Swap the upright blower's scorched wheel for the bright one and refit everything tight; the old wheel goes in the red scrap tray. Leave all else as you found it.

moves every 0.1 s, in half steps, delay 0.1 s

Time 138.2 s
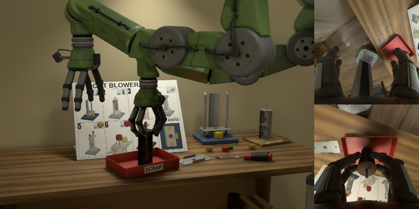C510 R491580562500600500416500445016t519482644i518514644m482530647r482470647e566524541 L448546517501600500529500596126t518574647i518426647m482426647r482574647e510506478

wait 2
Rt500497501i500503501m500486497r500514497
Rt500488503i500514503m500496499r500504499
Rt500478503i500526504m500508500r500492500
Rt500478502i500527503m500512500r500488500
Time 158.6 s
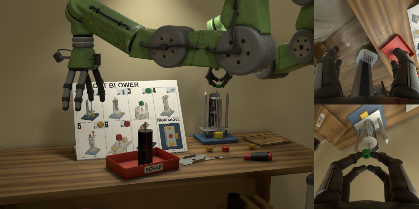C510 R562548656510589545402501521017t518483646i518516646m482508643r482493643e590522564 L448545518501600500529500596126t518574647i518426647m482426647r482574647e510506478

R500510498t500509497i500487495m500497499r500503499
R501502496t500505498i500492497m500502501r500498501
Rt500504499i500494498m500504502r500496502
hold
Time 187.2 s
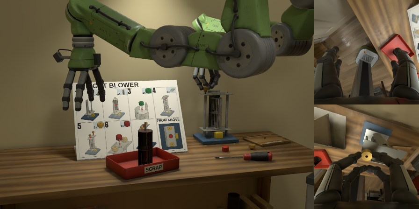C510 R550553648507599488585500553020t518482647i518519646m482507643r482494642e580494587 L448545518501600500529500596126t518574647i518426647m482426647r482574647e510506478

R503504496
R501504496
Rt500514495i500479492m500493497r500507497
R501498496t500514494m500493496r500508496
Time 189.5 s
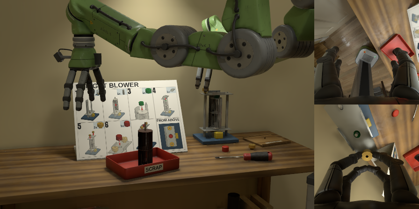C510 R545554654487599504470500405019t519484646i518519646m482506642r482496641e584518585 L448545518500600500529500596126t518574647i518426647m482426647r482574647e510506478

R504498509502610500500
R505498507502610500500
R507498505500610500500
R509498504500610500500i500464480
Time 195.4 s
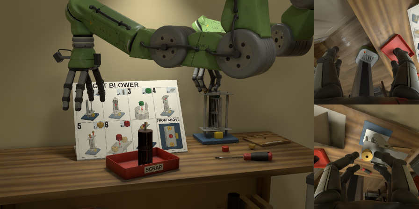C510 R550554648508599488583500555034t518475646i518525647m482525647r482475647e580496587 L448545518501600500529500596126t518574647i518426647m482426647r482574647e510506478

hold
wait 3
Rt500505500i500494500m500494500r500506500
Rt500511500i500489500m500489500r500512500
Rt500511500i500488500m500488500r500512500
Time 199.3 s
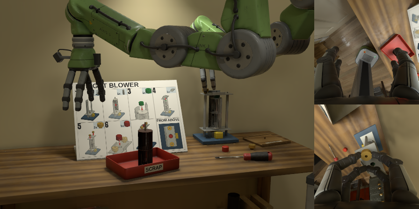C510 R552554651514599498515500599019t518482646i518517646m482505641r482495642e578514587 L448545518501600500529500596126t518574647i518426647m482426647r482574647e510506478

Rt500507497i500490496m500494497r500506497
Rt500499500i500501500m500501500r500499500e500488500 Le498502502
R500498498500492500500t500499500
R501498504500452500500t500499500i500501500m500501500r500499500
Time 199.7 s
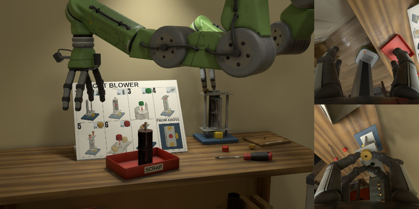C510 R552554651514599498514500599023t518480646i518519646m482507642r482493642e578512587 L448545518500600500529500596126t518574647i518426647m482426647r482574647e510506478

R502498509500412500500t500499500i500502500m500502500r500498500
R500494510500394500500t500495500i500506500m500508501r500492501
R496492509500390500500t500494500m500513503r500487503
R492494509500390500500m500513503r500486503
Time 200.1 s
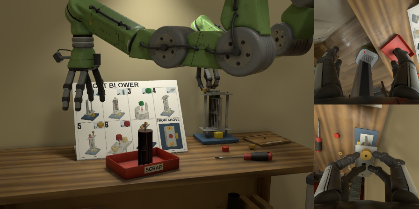C510 R552554654512599508442500582033t518475646i518524646m482514643r482486643e579514584 L448545518501600500529500596126t518574647i518426647m482426647r482574647e510506478

R491494506500390500500t500500501m500510503r500490503
R489496504500390500500m500506502r500494502
R489498502500390500500m500504501
R488498500500392500500r500498501
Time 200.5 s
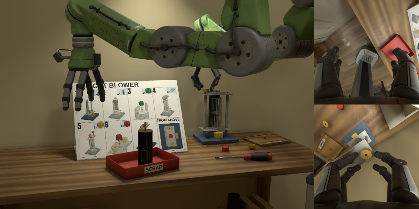C510 R549553656502599514401500511035t518474647i518525646m482524646r482476646e582515582 L448545518501600500529500596126t518574647i518426647m482426647r482574647e510506478

R487498495500390500500
R489498494500390500500r500499500
R492498490500390500500
R490498488500390502500
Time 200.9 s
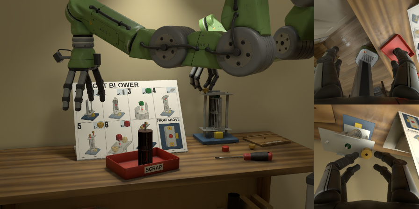C510 R546553656492599512418501442035t518475647i518525646m482525646r482475647e583514582 L448545518501600500529500596126t518574647i518426647m482426647r482574647e510506478

R493498484500390502500
R497498485500390500500
R499498484500390500500
R501496482500390500500
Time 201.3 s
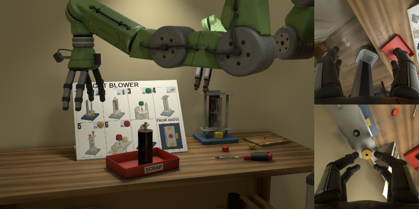C510 R544553653486599502488500401035t518475647i518525646m482525646r482475647e584510583 L448545518501600500529500596126t518574647i518426647m482426647r482574647e510506478

R505496483500390500500
R507498485500390500500
R509496487500390502500
R512498488500390500500
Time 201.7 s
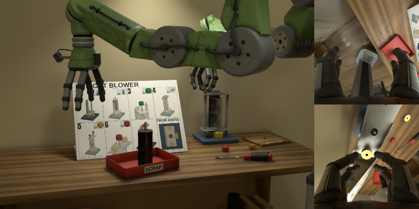C510 R545553650489599490566500425035t518475647i518525646m482525646r482475647e584502585 L448545518501600500529500596126t518574647i518426647m482426647r482574647e510506478

R514498490502390500500e488478510
R516500493502390500500e488494510
R515502495500390500500e486498508
R515502499500390500500e487492506
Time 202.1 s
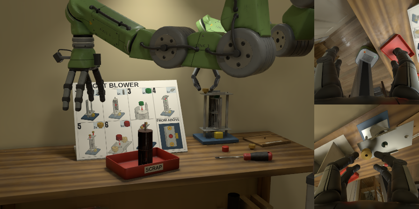C510 R548553648500599486600500499035t518475647i518525646m482525646r482475647e582497587 L448545518501600500529500596126t518574647i518426647m482426647r482574647e510506478

R514504501500396500500e489496502
R510500502500436500500e494500501
R504500499500478500500
hold
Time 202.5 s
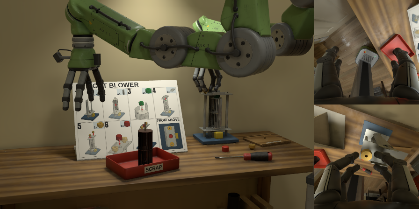C510 R550554648508599488583500555035t518475647i518525646m482525646r482475647e580497587 L448545518501600500529500596126t518574647i518426647m482426647r482574647e510506478

hold
Rt500504500i500498500m500498500r500503500
R501496496t500509500i500492500m500492500r500509500
Rt500512499i500488500m500489500r500512500
R501498496500508500500t500506500i500489500m500489500r500507500
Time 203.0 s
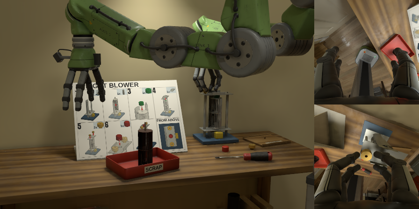C510 R550554648508599488583500555028t518479647i518523647m482523646r482478647e580497587 L448545518501600500529500596126t518574647i518426647m482426647r482574647e510506478

R497498495500548500500t500500499i500501499m500496500r500506499
R491500492500588500500t500504499i500496499r500501500
R489500494500606500500t501514495i500482493m500488495r500515494
R488500498500610500500t501524490i500468485m500474486r500527486
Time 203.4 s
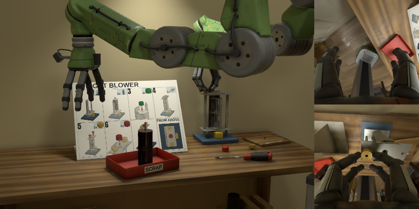C510 R549554648503599486597500524024t518481647i518521647m482514646r482486646e581499588 L448545518501600500529500596126t518574647i518426647m482426647r482574647e510506478

R488500500500610500500t500529485i500459477m500467480r500533479
R489498502500610500500m500474483r500526483
R491498506500610500500t500529485m500474484
R492498509500612500500
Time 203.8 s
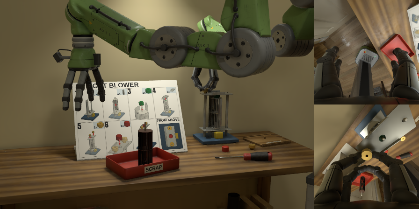C510 R545554649491599489577500436019t518483647i518519647m482506642r482496642e583510587 L448545518501600500529500596126t518574647i518426647m482426647r482574647e510506478

R494498509500612500500
R496498509500610500500
R500498510500610500500
R502498511500610500500
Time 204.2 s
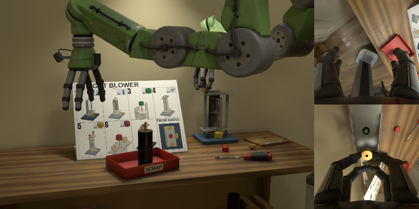C510 R544554652486599498513500401019t518483647i518519647m482506642r482496642e584516586 L448545518501600500529500596126t518574647i518426647m482426647r482574647e510506478

R504498509500610500500
R506498509500610500500
R509498508500612500500
R511498506500612500500
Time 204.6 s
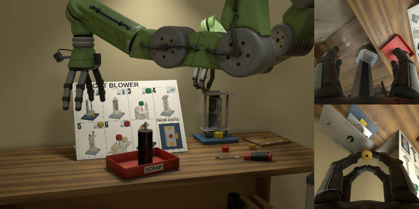C510 R545554655489599509436500423019t518483647i518519647m482506642r482496642e583521584 L448545518501600500529500596126t518574647i518426647m482426647r482574647e510506478

R511498504500610500500
R512498500500610500500
R513498498500610500500
R513498494500612500500
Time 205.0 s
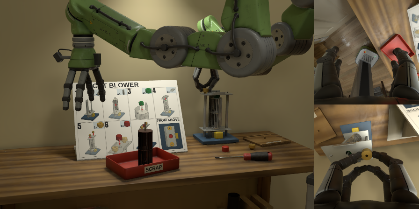C510 R549554656499599514400500497019t518483647i518518647m482506642r482496642e581522584 L448545518501600500529500596126t518574647i518426647m482426647r482574647e510506478

R514498492500612498500
R512500490500610500500
R508498489500610500500
R507498487500610500500
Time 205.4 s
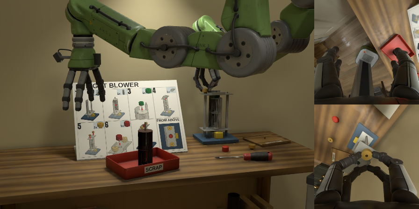C510 R552554654510599510431500572019t518483647i518518647m482506642r482496642e579520585 L448545517501600500529500596126t518574647i518426647m482426647r482574647e510506478

R505498487500612500500
R503498486500604500500
R502498490500564500500
R501498496500524500500
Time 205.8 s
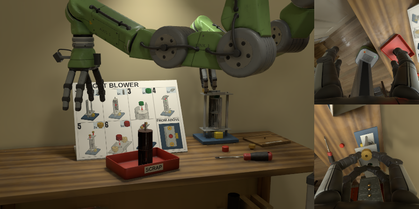C510 R552554651514599499505500600019t518483647i518518647m482506642r482496642e578515587 L448545517501600500529500596126t518574647i518426647m482426647r482574647e510506478

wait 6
Rt500526488i501466483m500478487r500522487
Rt500511496i500485495m500490496r500510496
Rt500499500i500500501m500500501r500500501
R502498500500492500500t500499500i500501500m500501500r500499500
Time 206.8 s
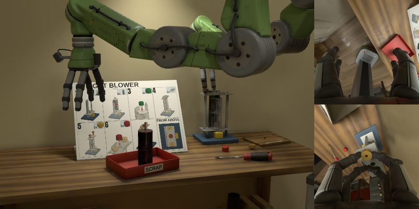C510 R552554651514599498516500599021t518482647i518518647m482506643r482495643e578514587 L448545517501600500529500596126t518574647i518426647m482426647r482574647e510506478

R501500504500452500500t500499499i500502499m500501499r500499499
R500500508500410500500t500499499i500502499m500501499r500499499
R500496510500394500500t500497500i500504500m500505500r500495500
R498492510500392500500t500493499i500507500m500513502r500486502
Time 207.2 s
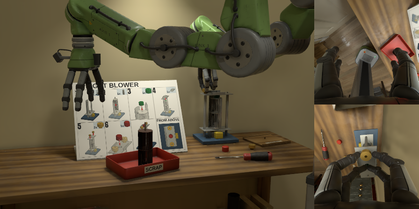C510 R552554653513599505461500592027t518478647i518521647m482509643r482492643e579516585 L448546518501600500529500596126t518574647i518426647m482426647r482574647e510506478

R494492509500390500500t500495500i500504500m500514503r500485503
R491494506500390500500t500498500m500511503r500487503
R489496504500390500500t500501500m500507502
R487496502500390500500r500496501
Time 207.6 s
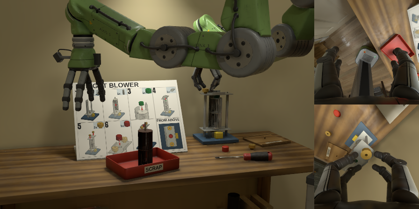C510 R550553656506599513409500542036t518473647i518525647m482523646r482478646e580517584 L448545518501600500529500596126t518574647i518426647m482426647r482574647e510506478

R486498499500390500500m500502500
R487500495500390500500
R489500492500390500500r500499500
R490496490500390502500
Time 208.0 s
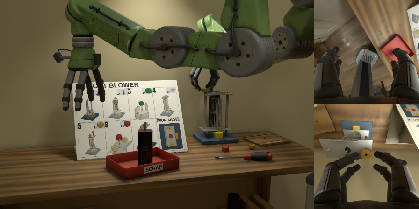C510 R547554656495599513408501461035t518474647i518525647m482525647r482475647e582517582 L448545518501600500529500596126t518574647i518426647m482426647r482574647e510506478

R492498488500390500500
R494498487500390500500
R497498485500390500500
R499496484500392502500
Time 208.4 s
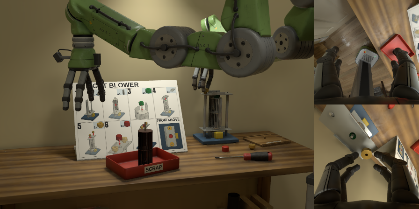C510 R544553654487599504468500405035t518474647i518525647m482525647r482475647e584514583 L448545518501600500529500596126t518574647i518426647m482426647r482574647e510506478

R501496484500390502500
R505498485502390500500
R507498483500390500500
R509498485500390500500
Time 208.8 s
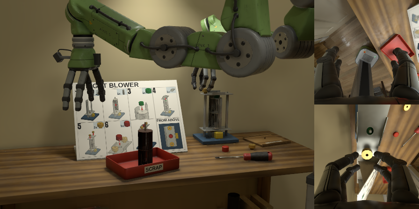C510 R544553650487599493548500412035t518474647i518525647m482525647r482475647e584508585 L448545518501600500529500596126t518574647i518426647m482426647r482574647e510506478

R512496488500390500500
R514498490500390500500
R514500492502388500500
R515502495500388500500e489478504
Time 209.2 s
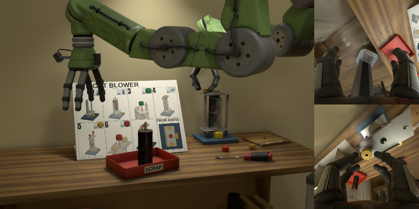C510 R547553648497599486597500478035t518474647i518525647m482525647r482475647e582499587 L448545518501600500529500596126t518574647i518426647m482426647r482574647e510506478

R516502499500390500500e489494506
R516502503500398500500e489496502
R508502502500436500500e494496501
Re496496501
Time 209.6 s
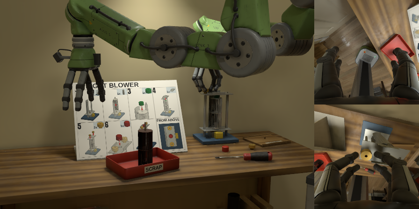C510 R550554648507599487585500552035t518474647i518525647m482525647r482475647e580496587 L448545518501600500529500596126t518574647i518426647m482426647r482574647e510506478

hold
hold
Rt500503500i500497500m500497500r500503500
Rt500508500i500491500m500492500r500509500
Rt500512500i500488500m500488500r500512500
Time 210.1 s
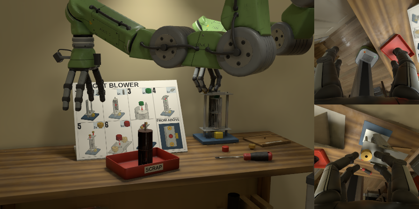C510 R550554648508599488583500555034t518475647i518525647m482525647r482475647e580495587 L448545518501600500529500596126t518574647i518426647m482426647r482574647e510506478

R501498496500508500500t500503499i500496499m500496499r500504499
R495498493500546500500t500510496i500484493m500486494r500514494
R491498492500588500500t500519491i500470485m500475487r500525487
R487498493500608500500t501525487i500463479m500469482r500531482
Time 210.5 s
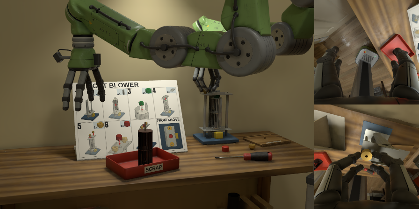C510 R549554648506599487591500542022t518481646i518519647m482514645r482486645e580496587 L448545518501600500529500596126t518574647i518426647m482426647r482574647e510506478

R487496495500610500500m500479487r500521487
R488496500502610500500t500526488i500462479m500478487r500523487
R487496502502610500500
R489496504500610500500
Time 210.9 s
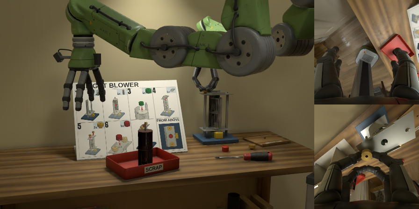C510 R546555649493599488588500452019t518483646i518518646m482505641r482495641e583507587 L448545518501600500529500596126t518574647i518426647m482426647r482574647e510506478

R491498506500610500500
R492498509500610500500
R494496509500610500500
R498496510500610500500
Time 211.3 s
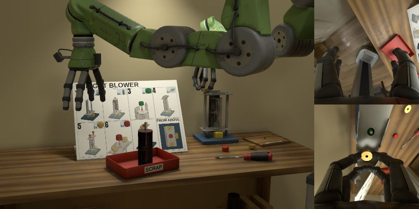C510 R544555651487599495534500406019t518483646i518518646m482505641r482496642e584513586 L448545518501600500529500596126t518574647i518426647m482426647r482574647e510506478

R500498510502610500500
R502498511502610500500
R506496509500610500500
R509496508500610500500
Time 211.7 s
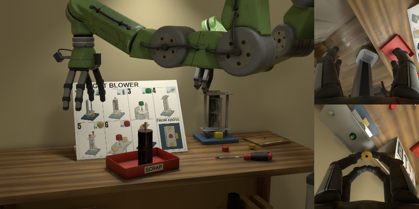C510 R545555654487599507452500412019t518483646i518518646m482505641r482496642e584519584 L448545518501600500529500596126t518574647i518426647m482426647r482574647e510506478

R511496506500610498500
R511496504500610500500
R512496502500612500500
R515496499500612500500
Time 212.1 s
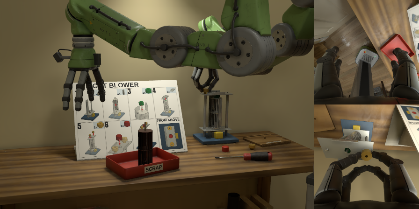C510 R548555656496599514403500476019t518482646i518518646m482505641r482496642e582521583 L448545518501600500529500596126t518574647i518426647m482426647r482574647e510506478

R513498496500610500500
R513496494500610498500
R512496490500610498500
R511498488500610500500
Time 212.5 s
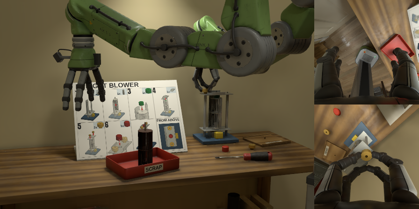C510 R551555655510599511424500565019t518482646i518518646m482505641r482496642e579519585 L448545518501600500529500596126t518574647i518426647m482426647r482574647e510506478

R509496487500610500500
R507498485500612500500
R503498484500604500500
R502498488500564500500
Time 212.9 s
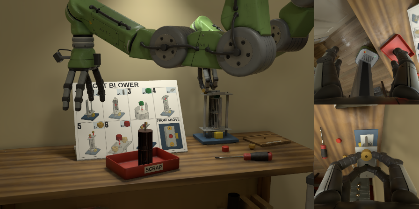C510 R552555652514599502487500599019t518482646i518517646m482505641r482496642e578517587 L448545518501600500529500596126t518574647i518426647m482426647r482574647e510506478

R501498494500522500500
hold
R503496496500500500500t501527486
hold
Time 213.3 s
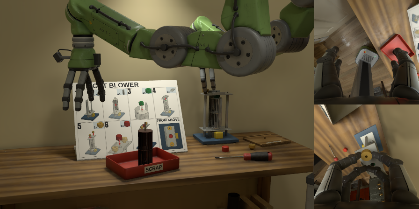C510 R552555651514599498515500599019t518482646i518518646m482505641r482496642e578514587 L448545518501600500529500596126t518574647i518426647m482426647r482574647e510506478

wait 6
Rt500514494i500480492m500488494r500512494
Rt500499500i500499500m500499500r500501500
Ri500501500m500501500r500499500
R502496498500492500500t500499500i500501500m500501500r500499500
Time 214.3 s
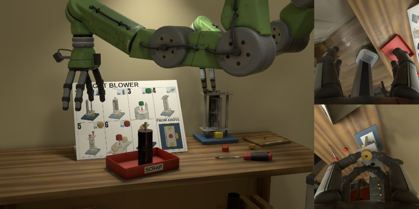C510 R552555651514599497515500599021t518481646i518519646m482506642r482495642e578514587 L448545518501600500529500596126t518574647i518426647m482426647r482574647e510506478

R502496502500454500500t500499500i500501500m500501500r500499500
R500496508500412500500t500498500i500502500m500502500r500498500
R498496510500394500500t500494500i500506500m500511502r500488502
R496494509500390500500t500493500m500513503r500485503
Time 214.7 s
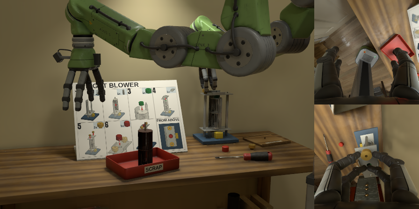C510 R552554652514599502481500598026t518479647i518521647m482508642r482493643e578515586 L448545518501600500529500596126t518574647i518426647m482426647r482574647e510506478

R492492509500390500500t500497500i500503500m500513503r500486503
R491494506500390500500m500508502
R489496504500390500500t500502500m500505501r500495501
R489498502500392502500t500501500m500503501
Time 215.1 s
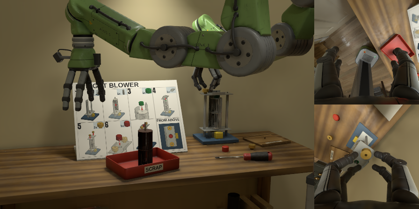C510 R550553655508599512414501551036t518473647i518525647m482522645r482477646e580517583 L448545518501600500529500596126t518574647i518426647m482426647r482574647e510506478

R488500500500390502500
R489498496500390500500
R489498492500390500500
R490498490500390500500
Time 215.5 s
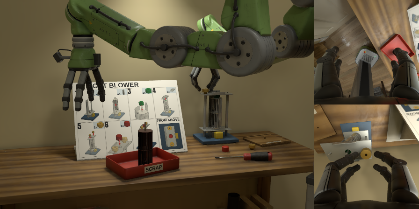C510 R547553656496599513404500471035t518474647i518525647m482525646r482475646e582517582 L448545518501600500529500596126t518574647i518426647m482426647r482574647e510506478

R492498488500390500500
R492498486500390500500
R497498485500390502500
R499498484500392502500
